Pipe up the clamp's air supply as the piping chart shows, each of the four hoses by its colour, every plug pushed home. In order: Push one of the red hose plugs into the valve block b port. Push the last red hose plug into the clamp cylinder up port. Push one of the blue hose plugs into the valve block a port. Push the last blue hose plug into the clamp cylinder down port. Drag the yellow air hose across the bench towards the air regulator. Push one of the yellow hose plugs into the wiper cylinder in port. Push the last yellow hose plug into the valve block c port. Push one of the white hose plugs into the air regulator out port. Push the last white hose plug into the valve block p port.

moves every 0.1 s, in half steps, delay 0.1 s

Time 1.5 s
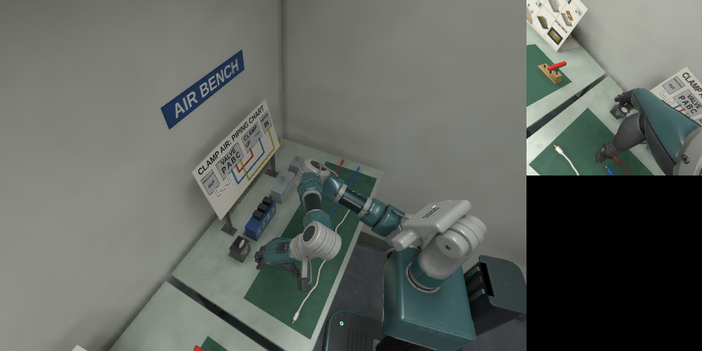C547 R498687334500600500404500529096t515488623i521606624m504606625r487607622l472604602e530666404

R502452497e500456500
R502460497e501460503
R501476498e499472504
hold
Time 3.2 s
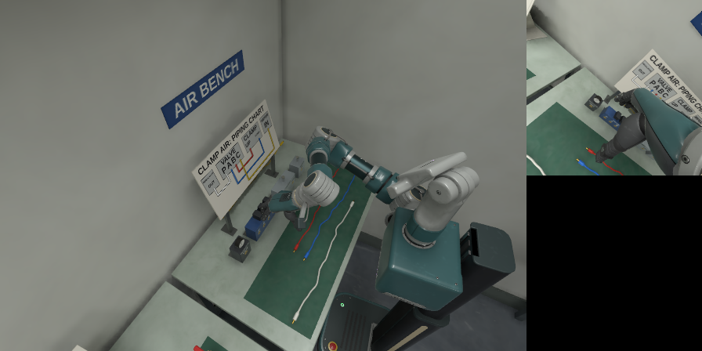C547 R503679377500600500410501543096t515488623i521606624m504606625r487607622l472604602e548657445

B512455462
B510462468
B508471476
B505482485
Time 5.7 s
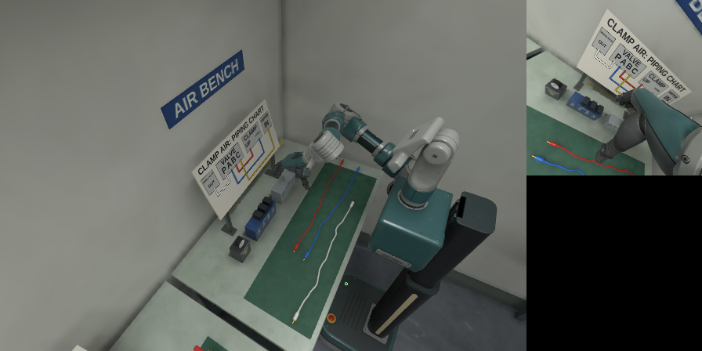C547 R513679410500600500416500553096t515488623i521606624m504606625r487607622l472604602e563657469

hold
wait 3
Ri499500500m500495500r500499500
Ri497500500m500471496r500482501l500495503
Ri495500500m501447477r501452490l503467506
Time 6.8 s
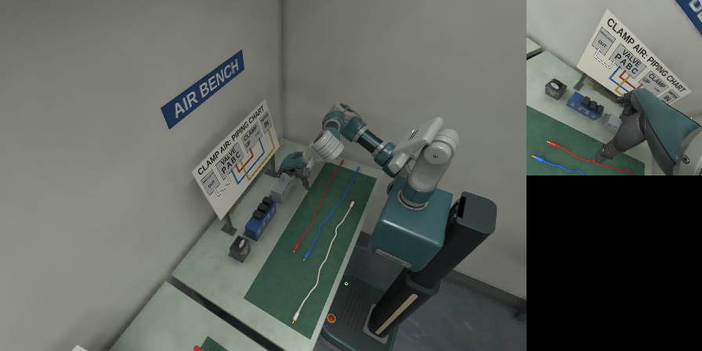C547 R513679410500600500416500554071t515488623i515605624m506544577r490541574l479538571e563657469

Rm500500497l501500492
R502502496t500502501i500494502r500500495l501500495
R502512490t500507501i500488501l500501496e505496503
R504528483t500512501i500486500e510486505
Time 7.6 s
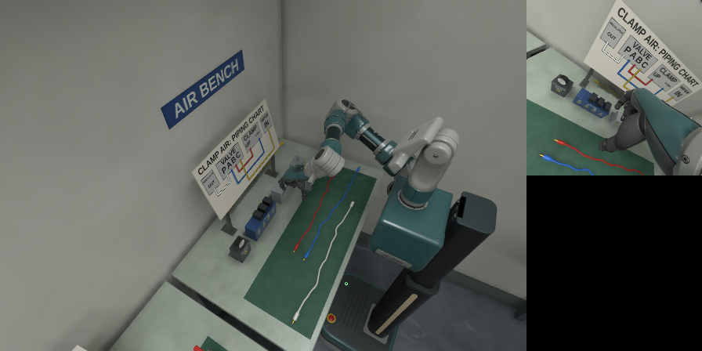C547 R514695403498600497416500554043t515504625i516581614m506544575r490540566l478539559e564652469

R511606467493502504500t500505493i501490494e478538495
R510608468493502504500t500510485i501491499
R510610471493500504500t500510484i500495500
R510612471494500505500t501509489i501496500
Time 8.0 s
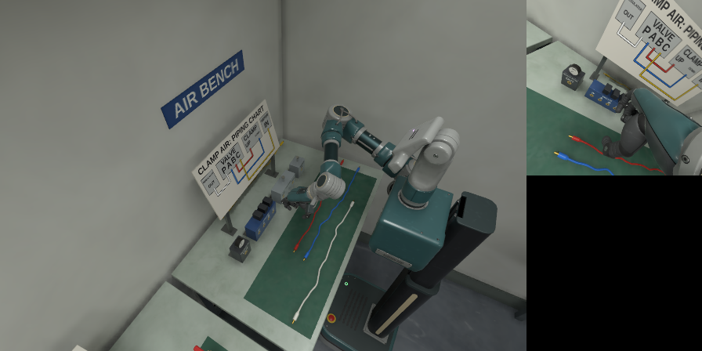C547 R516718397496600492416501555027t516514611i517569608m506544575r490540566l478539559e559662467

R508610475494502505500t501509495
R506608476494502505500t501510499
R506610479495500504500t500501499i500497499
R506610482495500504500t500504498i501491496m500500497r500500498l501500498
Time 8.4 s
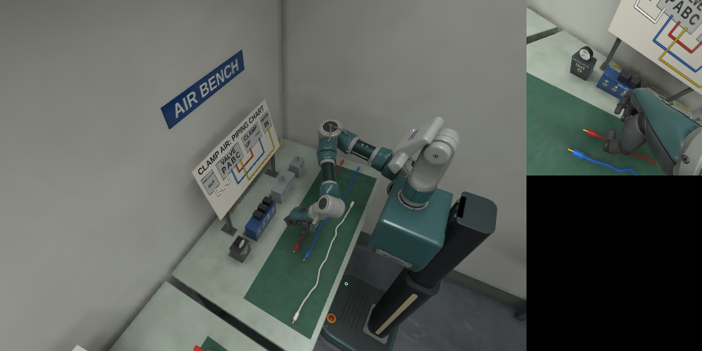C547 R517741392492599488417500555016t517524607i518567608m506544575r490540566l478539559e554678464

R507600486t501501500i499500500m500499500r501500500l501500500e501584492
R505586490t501503500i500503501m500500501r500500501e505576493
R503562495t500502501l500500501
R502540496
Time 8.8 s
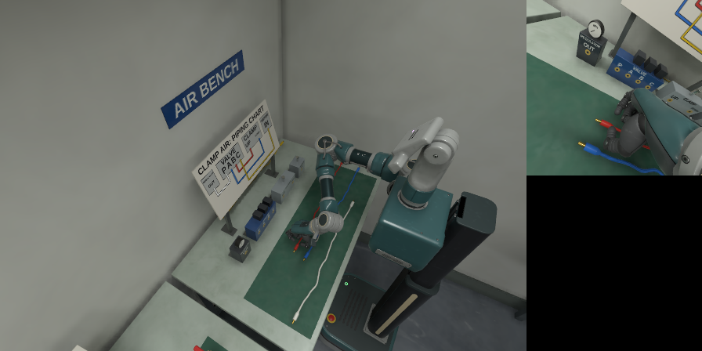C547 R518760391491599487417500555014t517526606i518567607m506544574r490540566l479539559e554692462

R502518496t500501500
R500506497
hold
hold
hold
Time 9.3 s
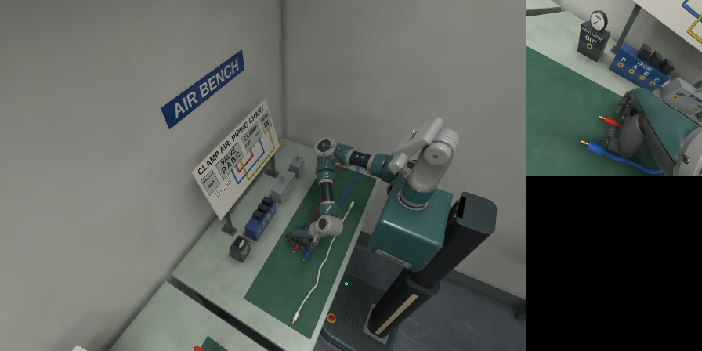C547 R518762390491599487417500555013t517527606i518567608m506544575r490540566l479539560e554694462

hold
R500498497
R499498496
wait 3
R499508498500498500500
R497518500
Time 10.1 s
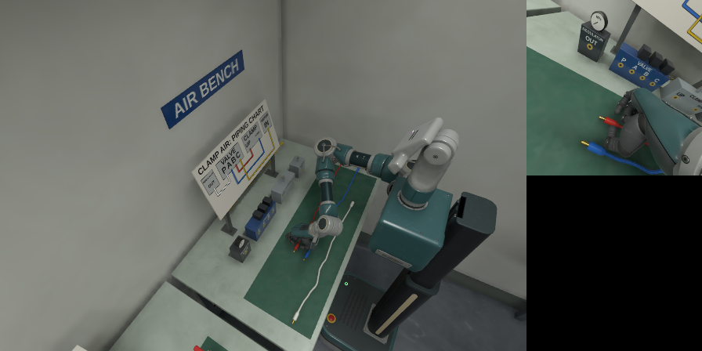C547 R518762390491599487417500555013t517527606i518567608m506544575r490540566l479539560e554694462

R497526500500498500500
R497526500500498500500t500503500i500497500
R499522498500498500500t500505500i500495500
R500514500
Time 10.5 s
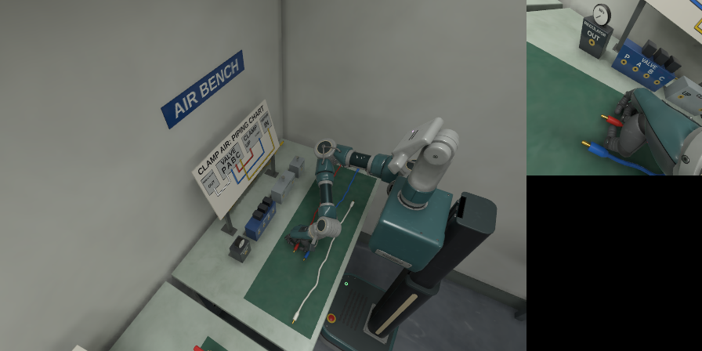C547 R517767390492599486416500554011t517529606i518566608m506544575r490540566l479539560e555696462

R499506498i500495500
Ri500495500
Rt500501500i500495500
Rt500502500i500495500
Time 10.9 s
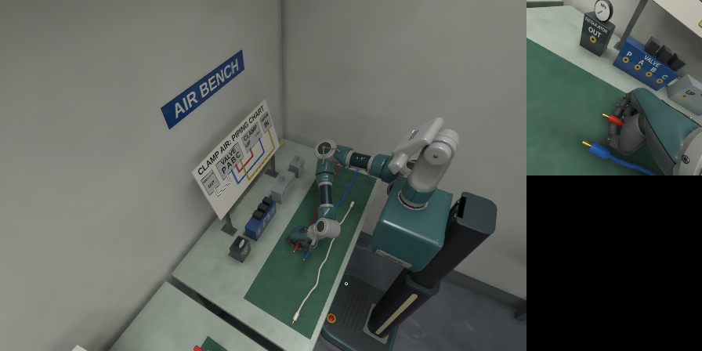C547 R517768391492599486416500554004t517532606i518560608m506544575r490540566l479539560e555696462

Rt500503500i500497500
Rt501506497i501494496m500500498r500500499l500500499
Rt502513492i503487491m500500497r500500497l500500497
Rt503519488i504482487m500500497l501500497
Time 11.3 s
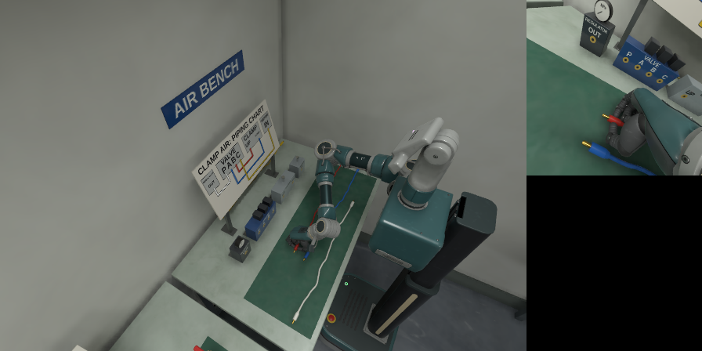C547 R517768391492599486416500554001t517534606i518557607m506544573r490540566l479539559e555696462

Rt503517490i504483489m500500497r500500497
Rt502518490i504482489m500500497r500500497l501501498
Rm500500497l501501498
Rm500500497r500500497l500500498
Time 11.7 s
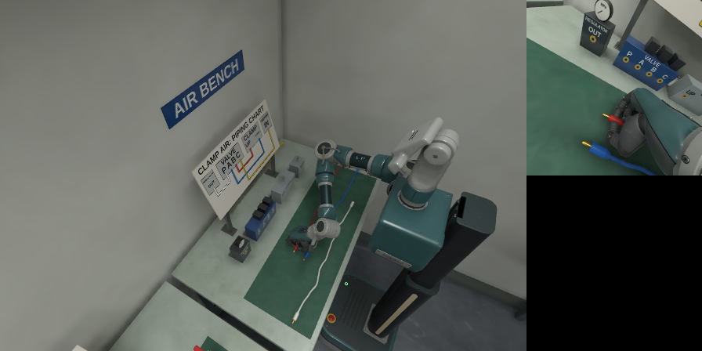C547 R517769391492599486416500554000t518536605i519556607m506544569r490540562l479540556e555696462

R502498499i504482488m500500497l500500498
R502486499500502500500m500500497r500501497l500500498
R500472500500508500500
R497464503500524500500m500500497r500501498l500501498
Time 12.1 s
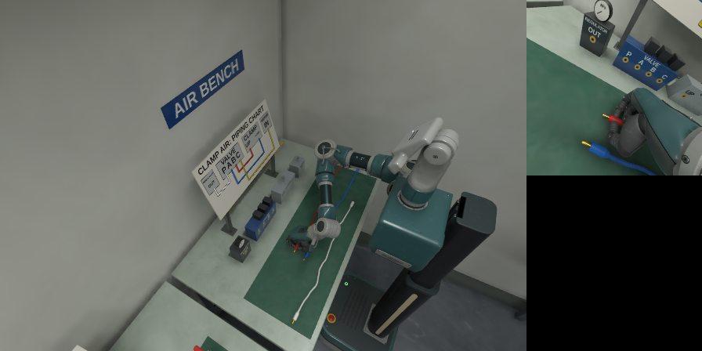C547 R517767391492599486416500555000t517536605i519556607m506544566r490540559l479540553e555695462

R498466504502540499500
R498470507502552499500e478508471
R498472510502556499500m500501499r500501499l500501499e472490466
R498476513502556499500e469470466
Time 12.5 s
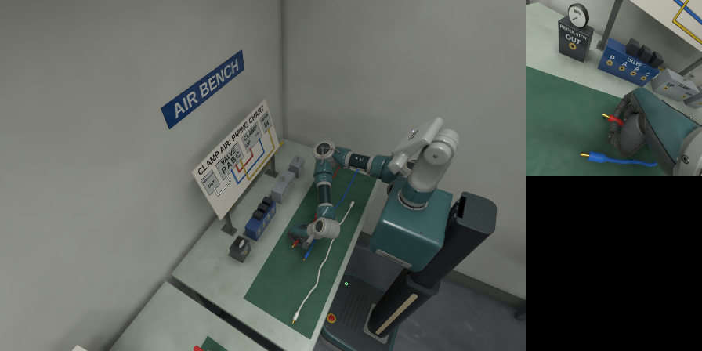C547 R516760393488599489436501577000t517536605i519557607m506544563r490541557l478541552e550695457

R496480514502556499500e470462468
R496486517500558497500r499501499e473462471
R494488518500558497500e477462475
R496490519502556499500e481462477
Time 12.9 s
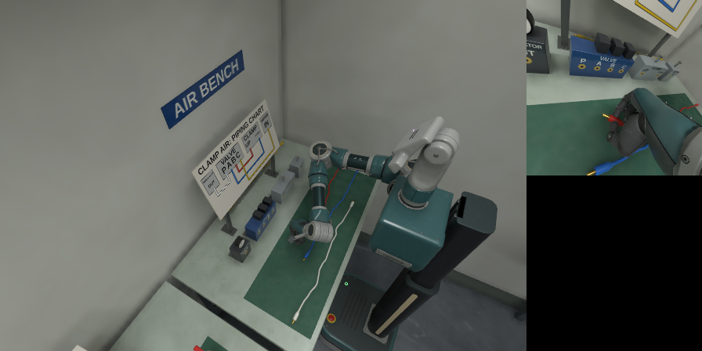C547 R515756397486599495473501596000t517536605i519557608m506545563r490542556l478542551e545687451

R496492519502556499500t503516491i504483489r500501500e483462477
R497498521502556499500t502512494i503487492m500500499r500501499e487466482
R495500522500556497500t502508496i502490494l500500499e490468485
R495502525500556497500t502507497i502491495e497486497
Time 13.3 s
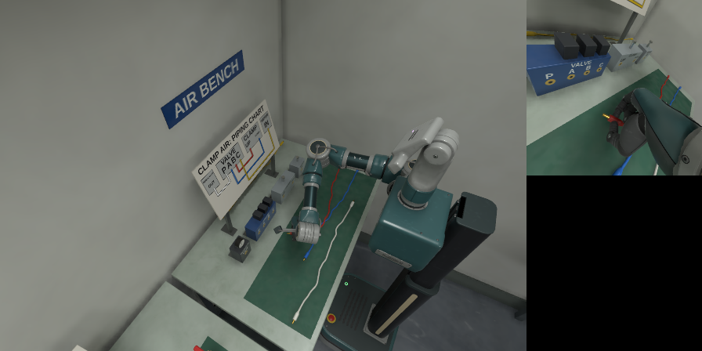C547 R514755402486599501514501599000t517536605i518557608m506545562r490543556l478542551e542680447

R494506526502554499500e500506500
R491512523500550500500m500500501l501500501e500508500
R488516520500542500500
R486516514500526500500
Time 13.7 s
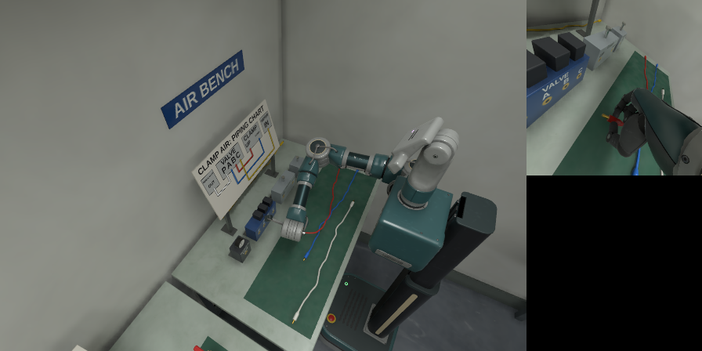C547 R513757407488599506550500587001t517535606i519556608m506545562r490543555l478542550e542681447

R486516512
R492512506
R497506503500500500500
hold
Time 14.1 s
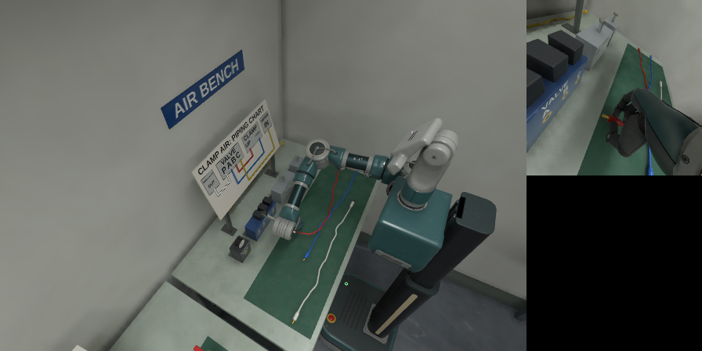C547 R510760410489599507556500583001t517535606i519556608m506545563r490543555l478542551e542683446

hold
hold
R486498509
R467498520
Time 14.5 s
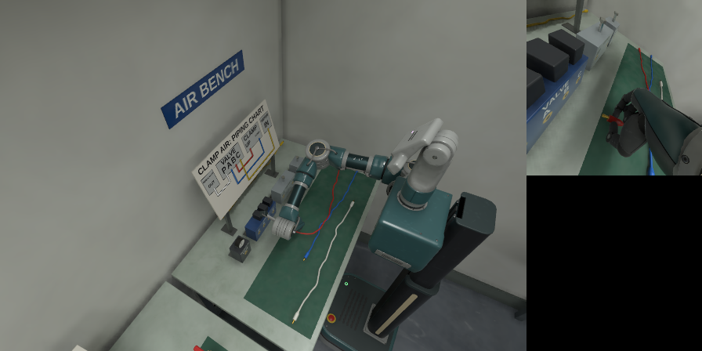C547 R509760411489599507556500583001t517535606i519556608m506545563r490543555l478542551e542683447

R452498530
R447500534e502512499
R456500529e503518500
R471500519t502509496i501490494e502516499
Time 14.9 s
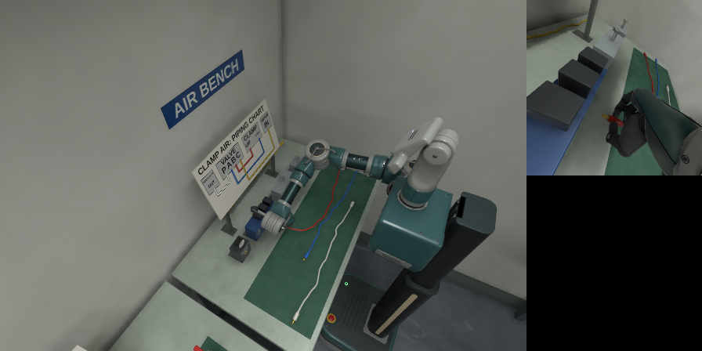C547 R499760417490599507557500583001t517535606i519556608m506545563r490543555l478542551e542684446

R488500508t502510495i502489493
R497498500
hold
hold
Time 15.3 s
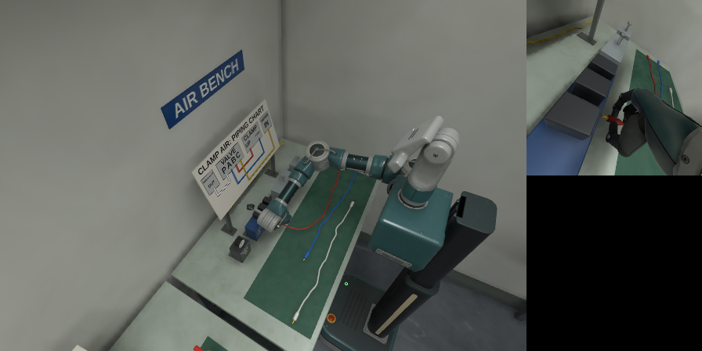C547 R497760419489599507556500583001t518535606i522556607m506545563r490543555l478542551e542685446

Rt502508497i498491495
hold
R500500500500502500500
R494498502499508498500t502508496i501491495e500516497
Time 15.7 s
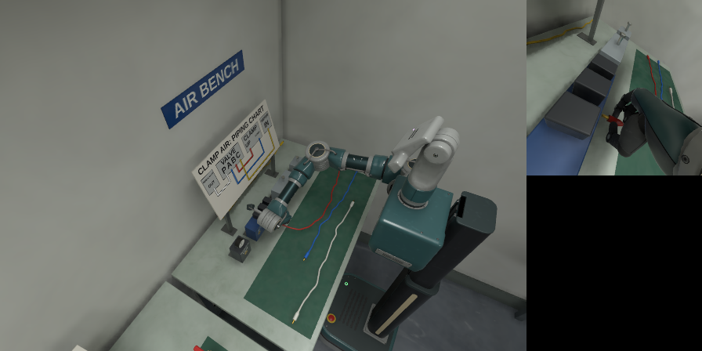C547 R497760419489599507557500582001t518534606i519556608m506545563r490543555l478542551e542685446

R491498505499510498500e500520497
R492500506e502518499
R491500505e500512497
R493500504
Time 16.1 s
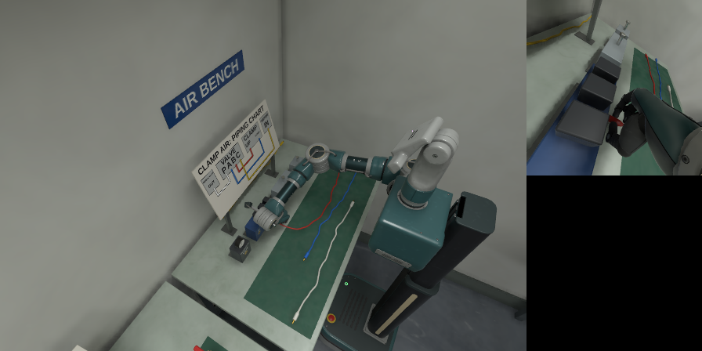C547 R495760420490599507560500580001t518534606i519556608m506545563r490543555l478542551e543688446

R493500504
R491498505t502509496i501490494e499508498
R493498504e500512497
Rt503512495i503489493
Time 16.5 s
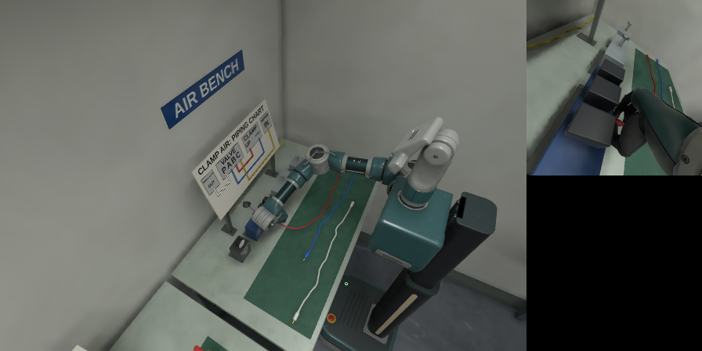C547 R493760421490599507560500580001t517535606i518556608m506545563r490543555l478542551e543690446

Rt503514493i503487491
Rt503515492i502485489
Rt504517490i500483487
Rt505519489i503482487
